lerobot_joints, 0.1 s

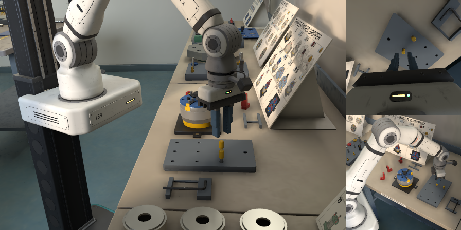R joints 4 36 99 0 45 18, 610 -42 78, 0 0 -100, -39 -92 0, 24. Torso joints 524. Base. Camera 981 -771 468, -53 75 -39, 83 56 -5
{"j1.pos": 4.4, "j2.pos": 35.6, "j3.pos": 99.4, "j4.pos": 0.2, "j5.pos": 45.1, "j6.pos": 18.4, "grip.pos": 21, "t1.pos": 523.9, "forward.pos": 0.0, "left.pos": 0.0, "turn_left.pos": 0.0}

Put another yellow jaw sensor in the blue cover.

{"j1.pos": 4.4, "j2.pos": 36.4, "j3.pos": 99.8, "j4.pos": 0.0, "j5.pos": 43.7, "j6.pos": 18.5, "grip.pos": 21, "t1.pos": 524.0, "forward.pos": 0.1, "left.pos": 0.0, "turn_left.pos": 0.0}
